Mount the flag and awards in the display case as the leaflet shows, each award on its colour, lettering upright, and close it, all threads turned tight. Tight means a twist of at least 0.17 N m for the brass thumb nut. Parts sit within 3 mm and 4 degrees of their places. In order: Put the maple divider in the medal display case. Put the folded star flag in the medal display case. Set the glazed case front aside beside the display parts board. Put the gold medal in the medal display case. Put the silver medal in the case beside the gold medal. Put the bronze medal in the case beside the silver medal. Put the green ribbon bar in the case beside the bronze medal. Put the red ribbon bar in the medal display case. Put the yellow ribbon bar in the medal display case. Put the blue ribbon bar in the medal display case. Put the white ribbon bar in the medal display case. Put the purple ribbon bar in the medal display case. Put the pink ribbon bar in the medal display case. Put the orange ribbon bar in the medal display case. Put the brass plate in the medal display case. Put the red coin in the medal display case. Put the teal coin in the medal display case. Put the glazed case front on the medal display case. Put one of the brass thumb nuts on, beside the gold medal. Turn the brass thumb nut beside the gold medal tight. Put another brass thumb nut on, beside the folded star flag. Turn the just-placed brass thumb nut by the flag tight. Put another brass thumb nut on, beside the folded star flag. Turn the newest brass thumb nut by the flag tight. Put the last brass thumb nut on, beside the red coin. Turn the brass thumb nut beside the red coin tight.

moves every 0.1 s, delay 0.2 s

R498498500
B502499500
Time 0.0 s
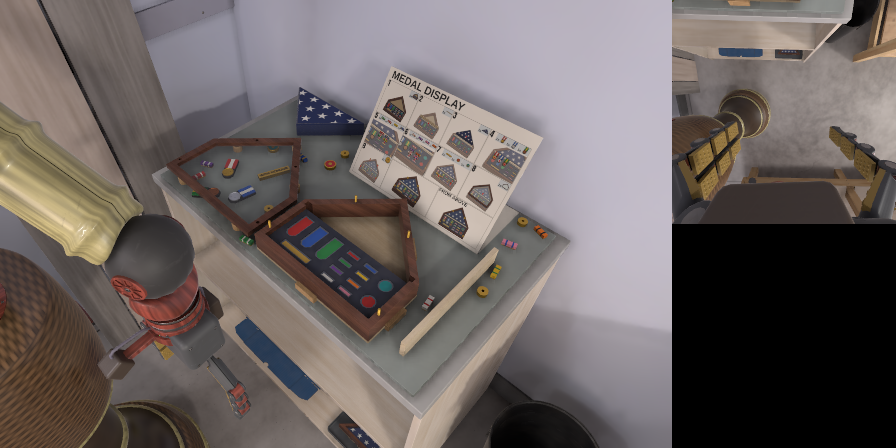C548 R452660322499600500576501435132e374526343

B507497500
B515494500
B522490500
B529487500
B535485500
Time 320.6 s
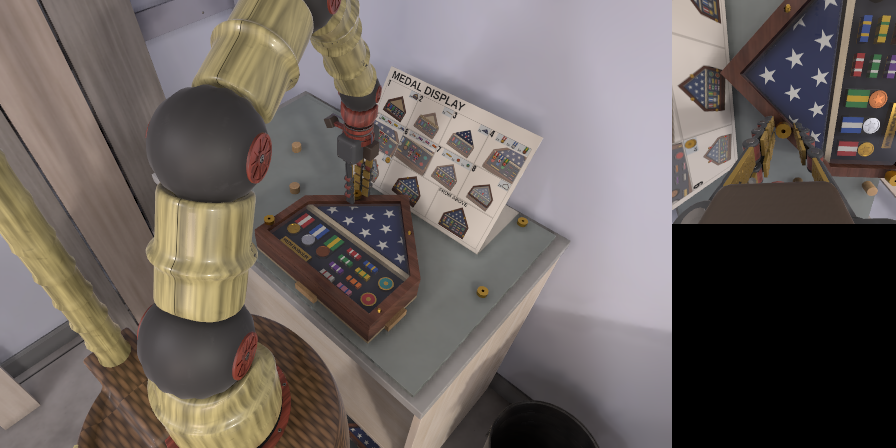C548 R510700457500600500444500417031e486555389

R500498498500436499500
R500498498500436499500
R500498499500435500500
R500498499500435500500
R501499499500436500500
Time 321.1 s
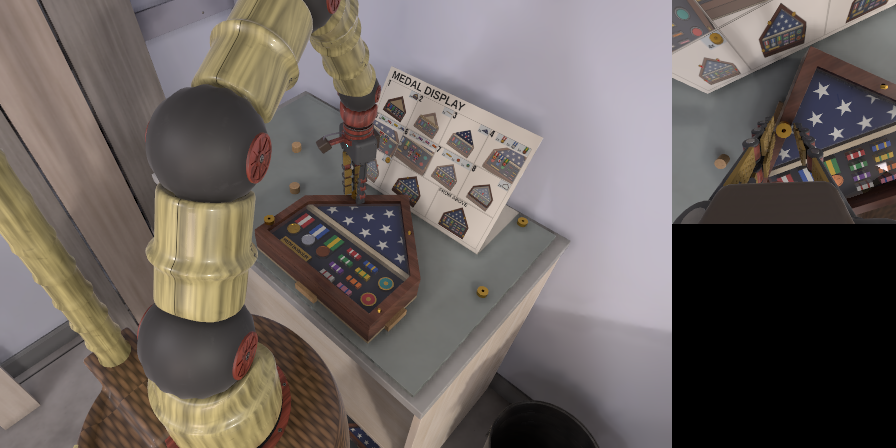C548 R510700457501600500551499414031e485555389

R500498498500436500500
R500498498500436500500
R500498499500435499500
R500498499500435499500
R500498499500436500500
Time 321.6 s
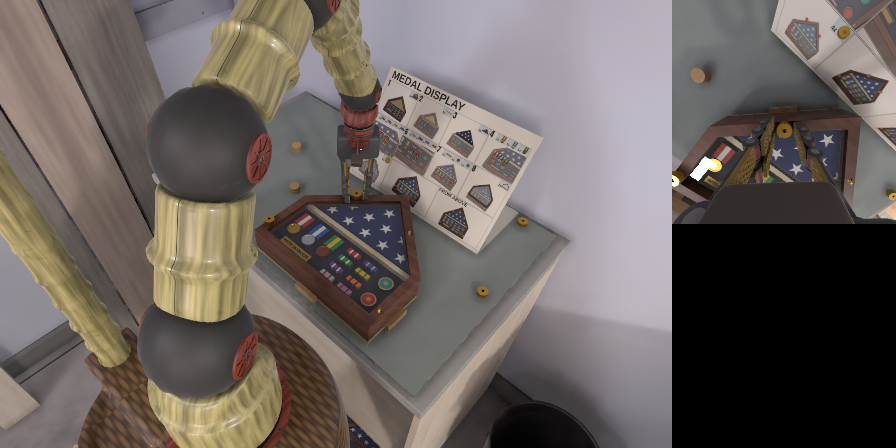C548 R510700457500600500600500498031e486555389

R500498498500436500500
R500499498500436500500
R500498498500435499500
R500498499500435499500
R500498499500436500500
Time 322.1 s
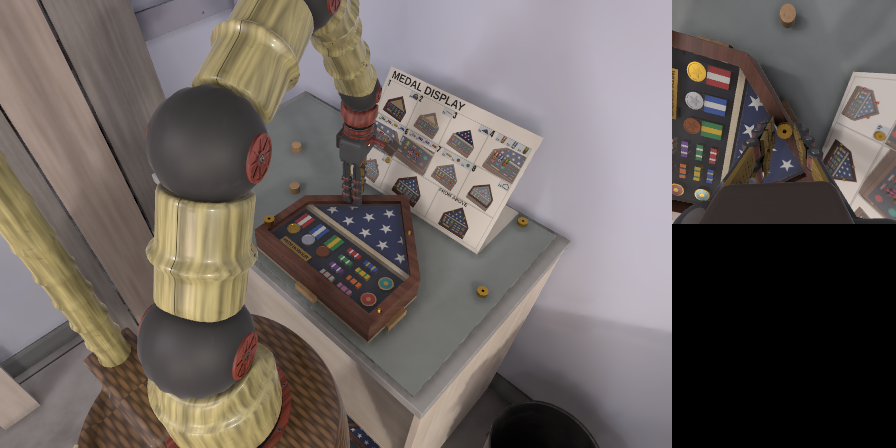C548 R510700457500600500535500594031e486555389

R500498499500436500500
R500498498500436500500
R500498498500449500500
R500498498500473500500
hold
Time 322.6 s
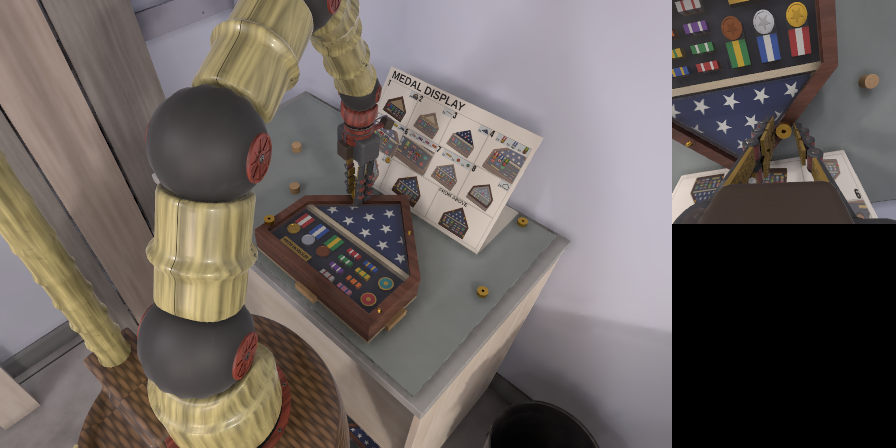C548 R510700458500600500439500579031e485555389

hold
hold
R500499499500500500488
hold
hold
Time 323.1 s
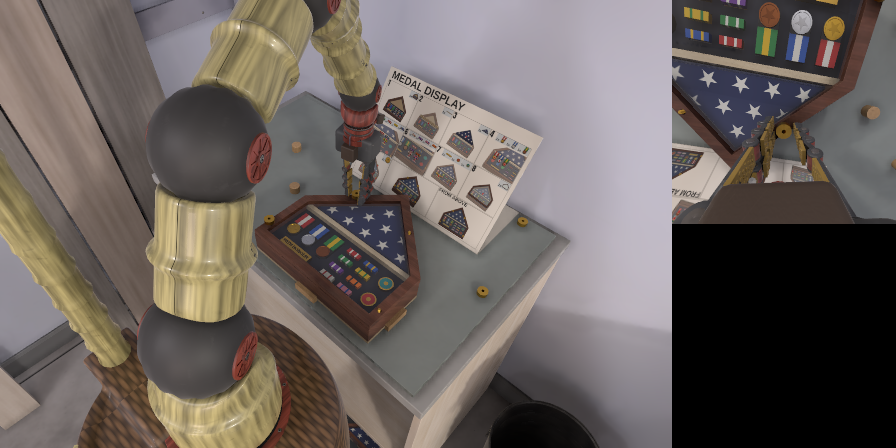C548 R510700457500600500416500554031e486555389

hold
hold
R500498498
hold
hold
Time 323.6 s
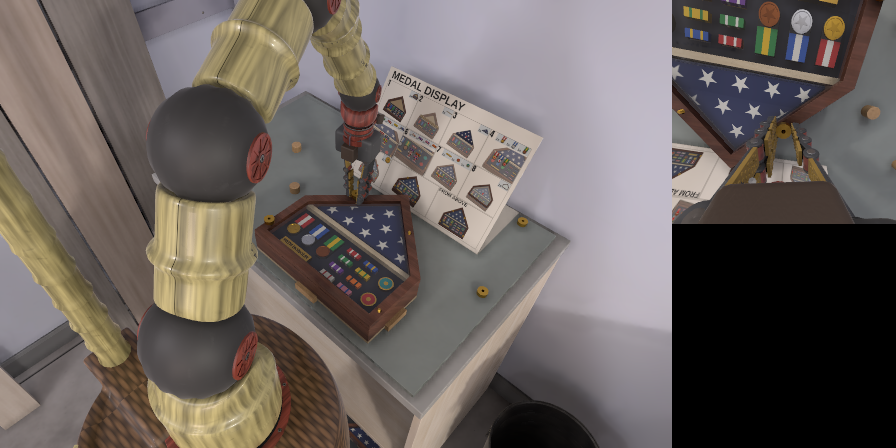C548 R510700458500600499416500553023e486555389

R500498498501513500495
R500498498501537500500
R500498498500556500500
R500498498500563501500
R500498498500565501500
R500498498500565500500
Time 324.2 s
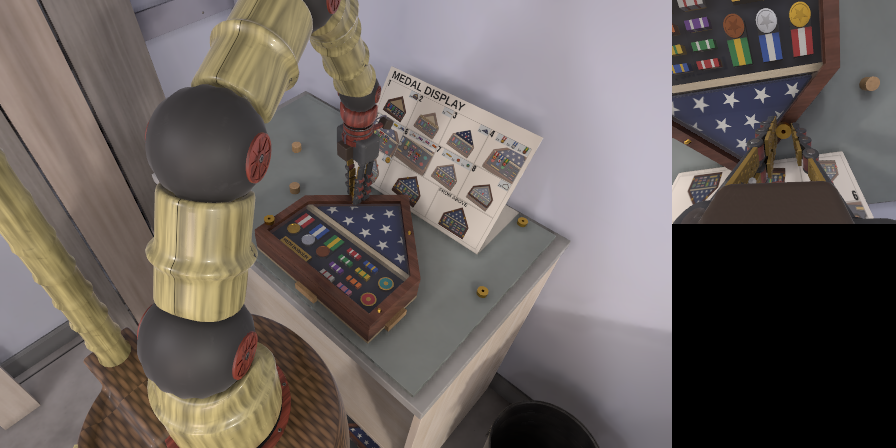C548 R510700458500600500446500584023e485555389

R500498497500565500500
R500498497501564500500
R500498497501564501500
R499498497500564501500
R499498497500565501500
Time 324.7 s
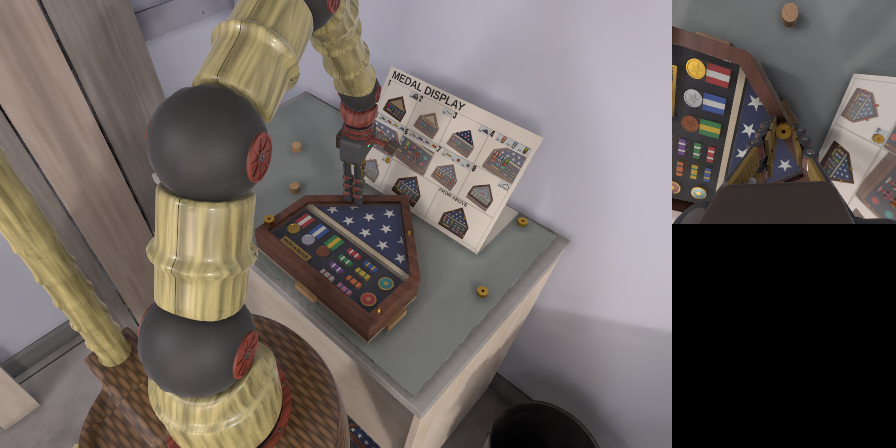C548 R510700458501600500552500585023e485555389

R499498498500565501500
R499498498500565501500
R499498498500564501500
R499498498500564501500
R499498498501564501500
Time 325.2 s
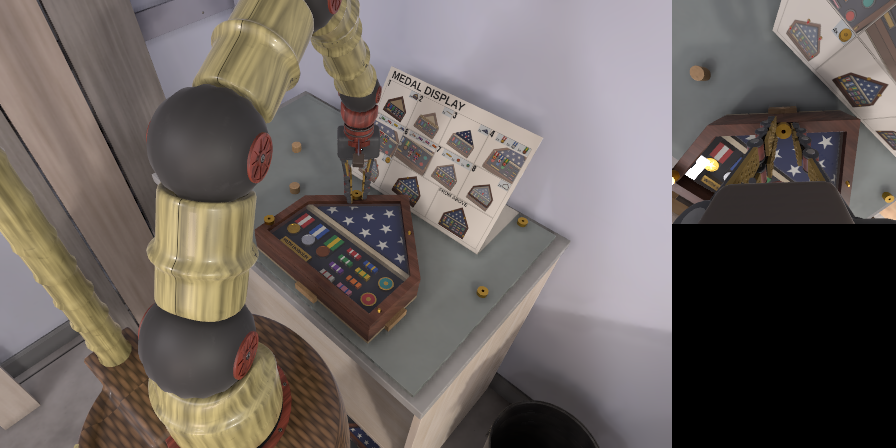C548 R510700458501600500599499489023e485555389

R499497498501565501500
R499497498501565501500
R499497499500565501500
R499497499500564501500
R499497499501564501500
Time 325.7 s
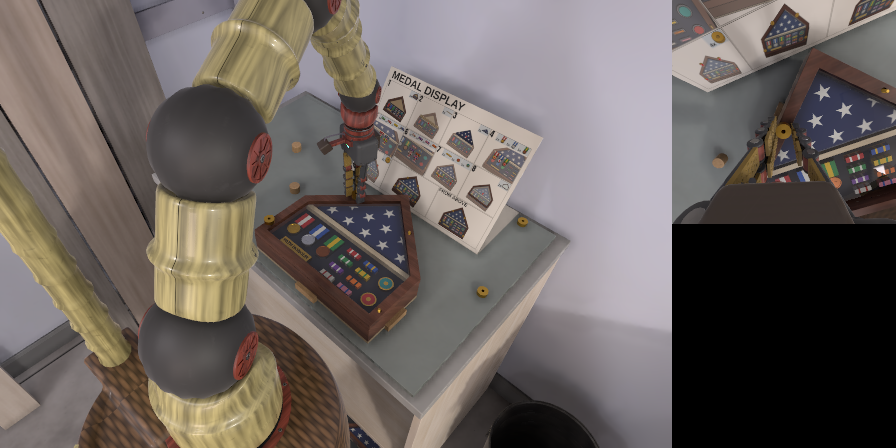C548 R510700457501600500533500406023e485555389

R499497499501564500500
R499497499501565500500
R500497499501565501500
R500497499501564501500
R500497499500564500500
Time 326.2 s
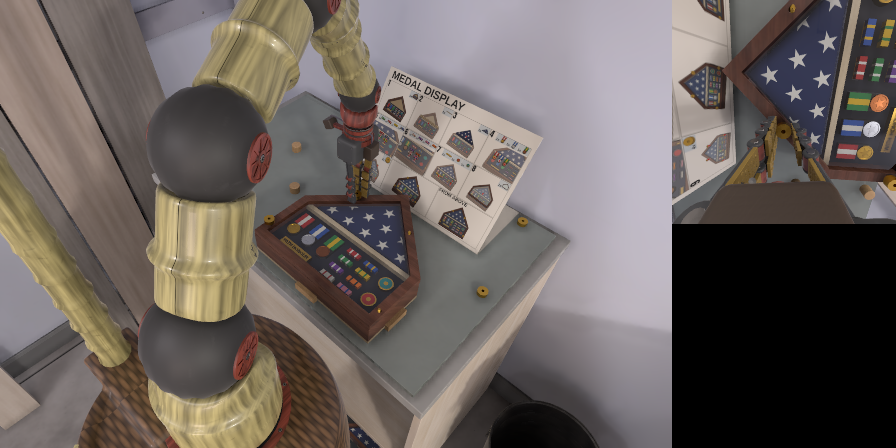C548 R510700457501600500429500429023e485555389

R500497499500551500510
R500497499500528500508
hold
hold
hold
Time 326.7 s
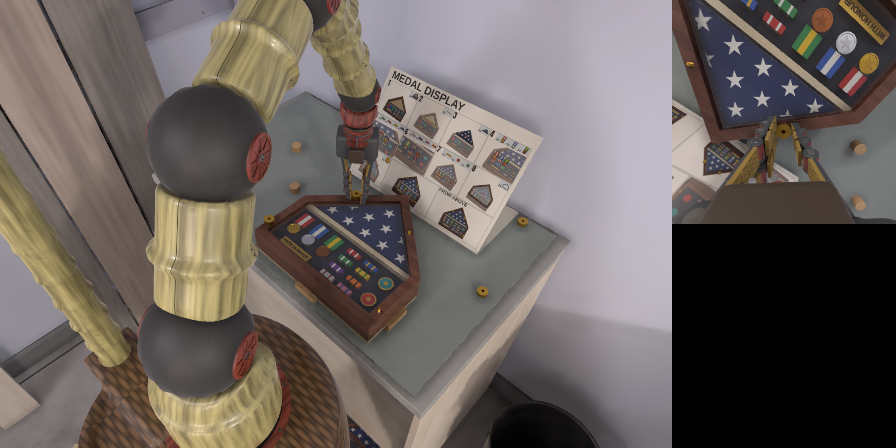C548 R510700457500600500401500512023e485555389

R500498498
R500499498500487500500
R500499498500465500500
R500498499500447500500
R500498498500441500500
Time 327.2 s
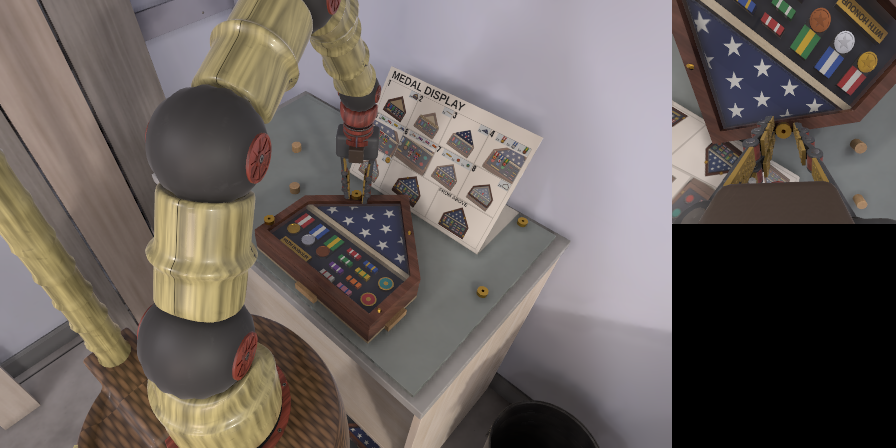C548 R510700457500600500400500507031e485555389

R500498498500440500500
R500498498500440500500
R500498499500440500500
R500498499500440500500
R500499499500440500500
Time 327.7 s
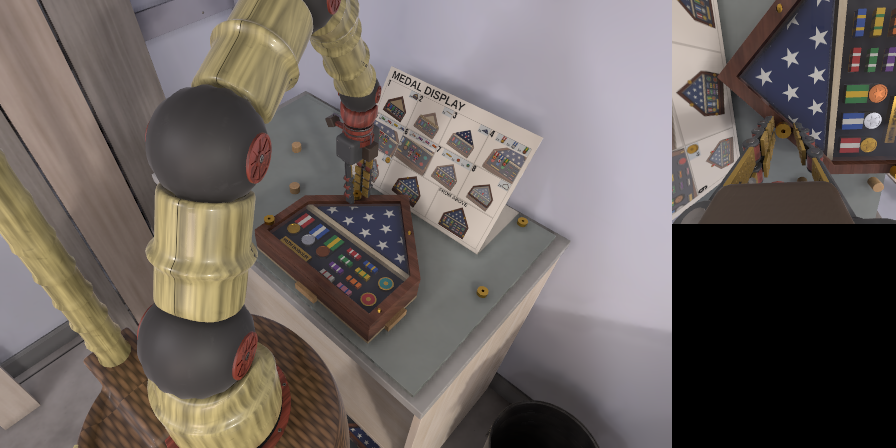C548 R510700457500600500439500421031e485555389

R500498498500440500500
R500498498500440499500
R501498498500440499500
R500498499500439500500
R500498499500439500500
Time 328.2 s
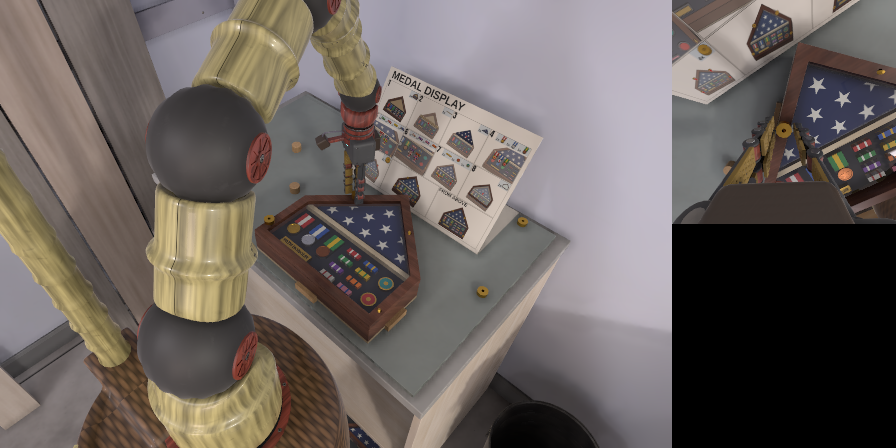C548 R510700457500600500538500407031e485555389

R500498499500452500500
R500499498500475500500
hold
hold
hold
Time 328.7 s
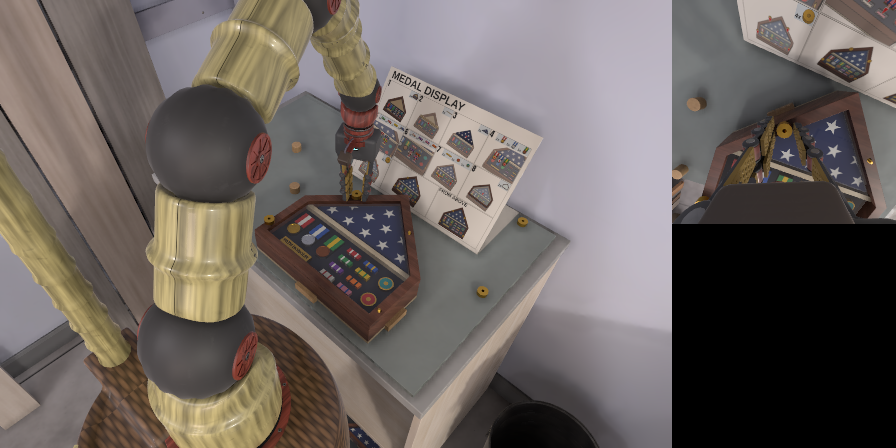C548 R510700457500600500595500468031e486555389

R500498499500500500486
hold
hold
R500498498
hold
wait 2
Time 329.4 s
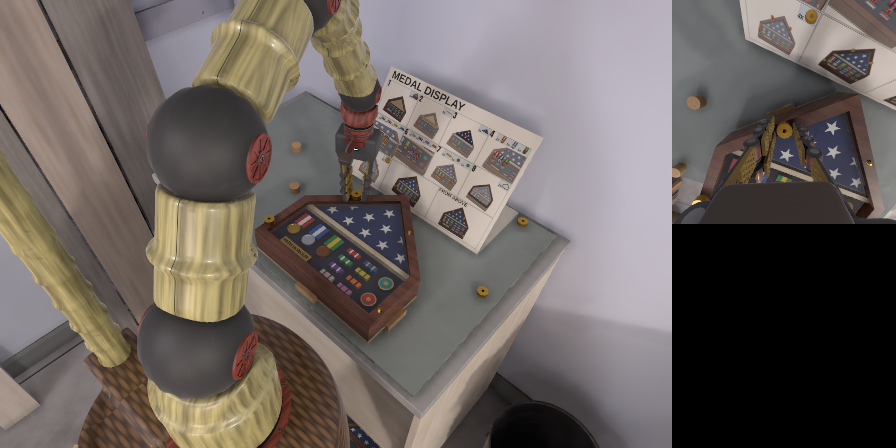C548 R510700458500600500595500468029e486555389

hold
R499498499500513500500
R499498499500537500492
R499498499501556500500
R499498499501563500500
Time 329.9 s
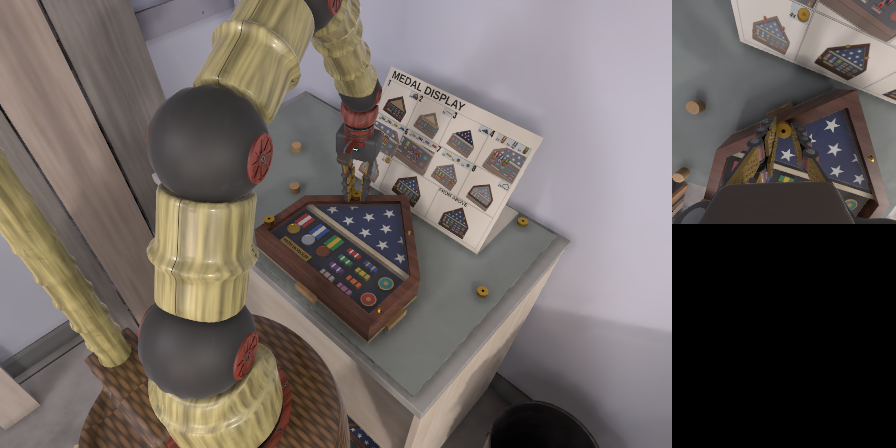C548 R510700457500600500590500457023e486555389

R499498499501564500500
R500498499501564501500
R500498499501564501500
R500498499501564501500
R500498499501563500500
